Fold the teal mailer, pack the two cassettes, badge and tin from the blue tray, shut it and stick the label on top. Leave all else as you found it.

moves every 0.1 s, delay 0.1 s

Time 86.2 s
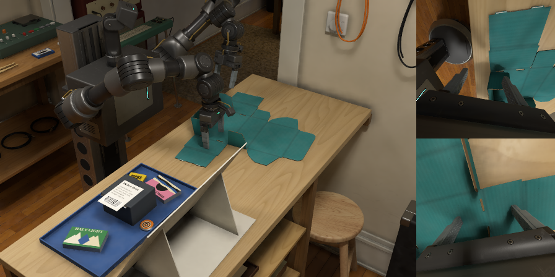C534 R506755627505600498455500411110e444676606 L517734697483596477565493425077e519674776

L519501486502516496500
L519501484501516496503
L519501485501516496500e498489475
L520501485501516496506
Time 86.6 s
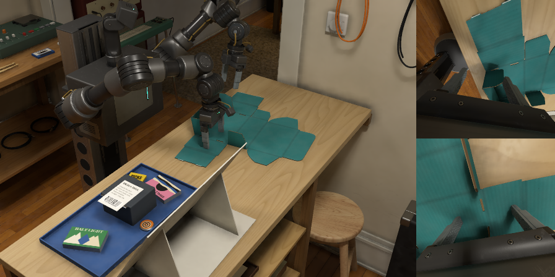C534 R506755627505600498455500411110e444676606 L523734692484597482546491412081e519669766

L520501485501516495500
L520501484501516495503
L520502484501516496500
L520502484501516496500
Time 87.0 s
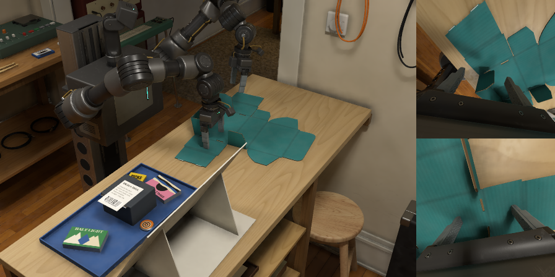C534 R506755627505600498455500411110e444676606 L531734686486598487524490403090e518666754

L521502485501517496500
L522502485501517495505
L520507485501516496500
L518514485500516496500
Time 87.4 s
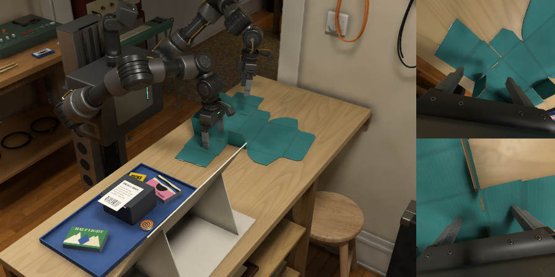C534 R506755627505600498455500411110e444676606 L538735680489599491500491400095e516664742

L517518486500516496500
L517519487501516495504e507510481
L517519487501516495500
L517519487501516496500
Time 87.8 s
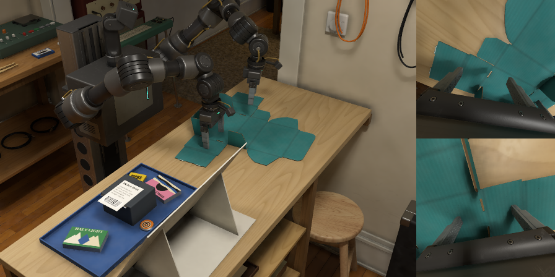C534 R506755627505600498455500411110e444676606 L545741674493600494477492403099e518668734

L517519487501516496500e507511482
L516519487501515496500
L510520492500510498500e512515493
L504520497500504499505
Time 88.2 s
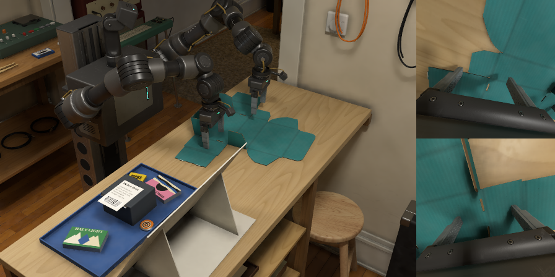C534 R506755627505600498455500411110e444676606 L551749669497600496456495410099e521673728

L501516500
L501511499500500500497
L501506498
L501506499
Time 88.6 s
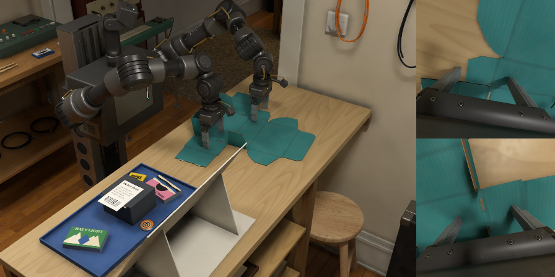C534 R506755627505600498455500411110e444676606 L551754669498600495454495411100e524675728

hold
L501503499
hold
hold
hold
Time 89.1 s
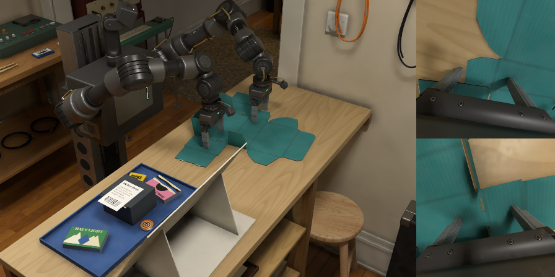C534 R506755627505600498455500411110e444676606 L551755669498600496455495411100e524676728

hold
L500501496
L499501493
L499501492
L500501495500499500500
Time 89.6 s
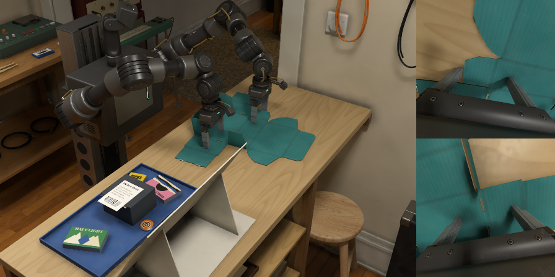C534 R506755627505600498455500411110e444676606 L550755667498600496455495411100e524676727

L500501497
hold
L500499497
L500496497
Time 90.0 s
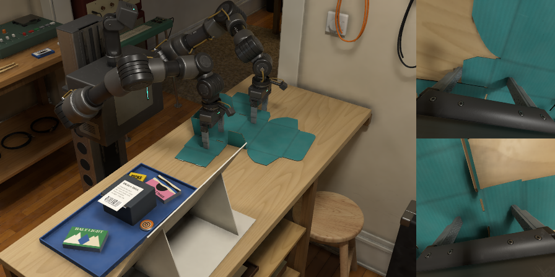C534 R506755627505600498455500411110e444676606 L550755667498600496455496411100e523676726

L500494497
L500493497
L499492496
L499491496
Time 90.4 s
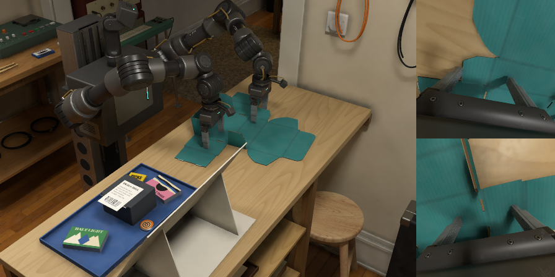C534 R506755627505600498455500411110e444676606 L550752667498600496455496411100e522674726

L499490495
L498490494
L499493494
L499498496
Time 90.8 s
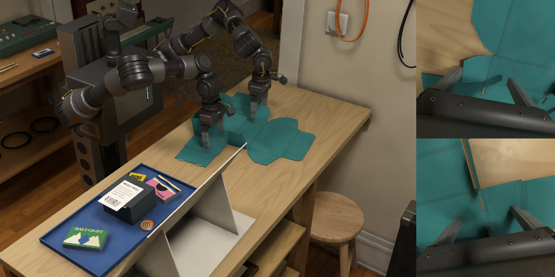C534 R506755627505600498455500411110e444676606 L549748666498600496455496411100e520673724

hold
hold
L499497498499500501490
L498493498499500501478
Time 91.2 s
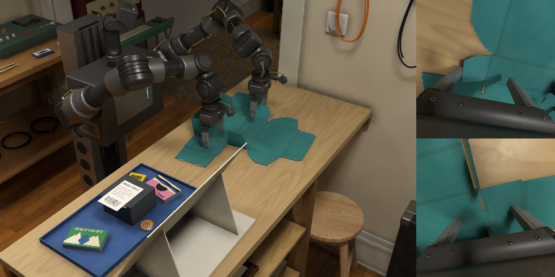C534 R506755627505600498455500411110e444676606 L549748665498600496455496411100e520672724

L498490498
L497492494499500501477
L497495493499500501500
L500498494498500502486
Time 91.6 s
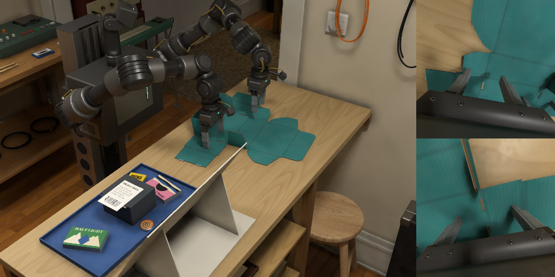C534 R506755627505600498455500411110e444676606 L548744665498600495455495411064e518671724

L499498494497500502500
L498500492497500501490
L497500490498500501500
L497501489498500501494
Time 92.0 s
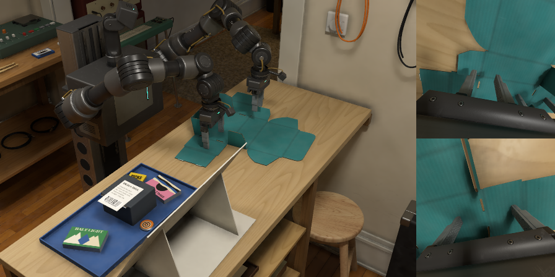C534 R506755627505600498455500411110e444676606 L547743662496600492455491411041e519671724

L496501487498500501500
L495503487498500501500
L495506485498500502500
L495509485498500502500
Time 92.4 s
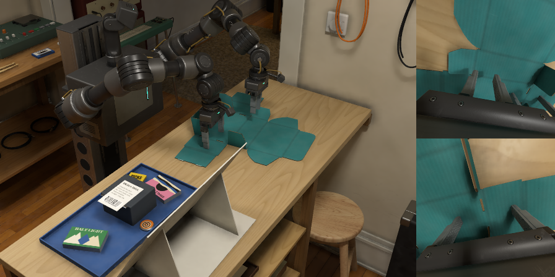C534 R506755627505600498455500411110e444676606 L544744657495599489455488411035e519673722

L495511486
L496513489499500500503
L497514490
L498513492500500500495
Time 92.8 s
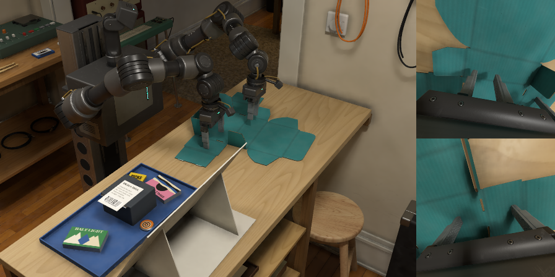C534 R506755627505600498455500411110e444676606 L542749653494599488455486412038e521676720

L499511494
L500510496
L501508498
L501506499
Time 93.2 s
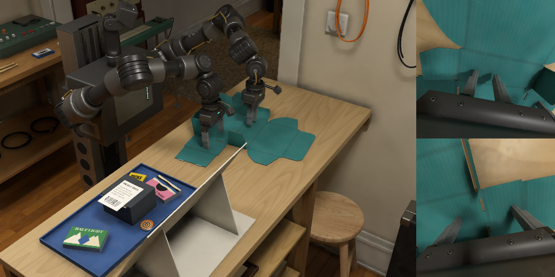C534 R506755627505600498455500411110e444676606 L542752651494599488455486412032e522678719

hold
hold
L501501499
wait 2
L502494501
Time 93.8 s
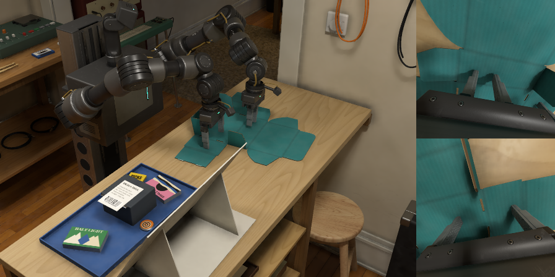C534 R506755627505600498455500411110e444676606 L541753651494599488455486412032e523678719

L503486504
L505482508
L507483512
L509487515501500500500
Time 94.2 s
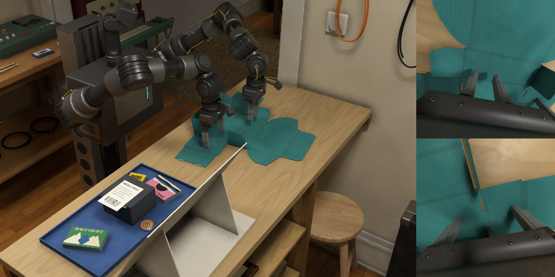C534 R506755627505600498455500411110e444676606 L543746654494599488455486412032e521674721

L511490516502500500496
L514498513505500500500
L519505509509500500492
L522509507511500501500
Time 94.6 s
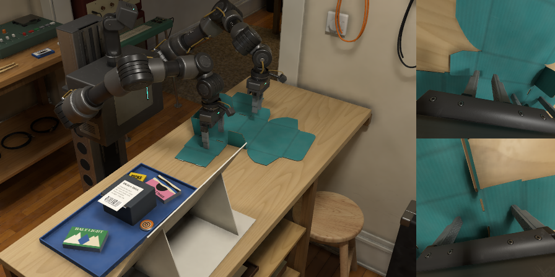C534 R506755627505600498455500411110e444676606 L549744660494600494455492411024e518673719

L521508506510500501500
L514505504
hold
L502502500501500500500
